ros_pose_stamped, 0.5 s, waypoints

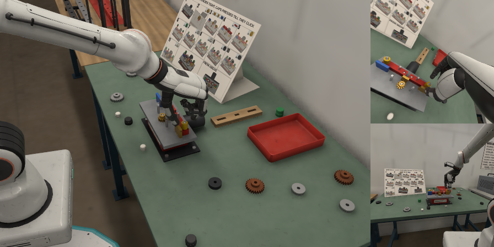R 533 95 128, 3 1 -100, 98 18 3, 18, tips 21 39 176, 22 95 178, 9 62 105, -14 57 94, -30 55 85. Base. Camera 358 -676 755, 17 75 -64, 98 -22 0
pose: {position: {x: 0.5327, y: 0.0946, z: 0.1279}, orientation: {x: 0.641, y: 0.768, z: 0.015, w: 0.009}}
gripper: {position: 0.0178}
thumb: {thumb_x: 0.0210, thumb_y: 0.0391, thumb_z: 0.1764}
index: {index_x: 0.0216, index_y: 0.0946, index_z: 0.1782}
middle: {middle_x: 0.0091, middle_y: 0.0618, middle_z: 0.1048}
ring: {ring_x: -0.0144, ring_y: 0.0572, ring_z: 0.0938}
little: {little_x: -0.0300, little_y: 0.0551, little_z: 0.0849}
base: {forward: 0.0000, left: 0.0000, turn_left: 0.000}

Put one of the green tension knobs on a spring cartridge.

pose: {position: {x: 0.5314, y: 0.1016, z: 0.1523}, orientation: {x: 0.634, y: 0.773, z: 0.015, w: 0.010}}
gripper: {position: 0.0179}
thumb: {thumb_x: 0.0209, thumb_y: 0.0393, thumb_z: 0.1764}
index: {index_x: 0.0214, index_y: 0.0940, index_z: 0.1780}
middle: {middle_x: 0.0089, middle_y: 0.0622, middle_z: 0.1047}
ring: {ring_x: -0.0144, ring_y: 0.0573, ring_z: 0.0932}
little: {little_x: -0.0297, little_y: 0.0550, little_z: 0.0848}
base: {forward: -0.0001, left: 0.0001, turn_left: 0.000}
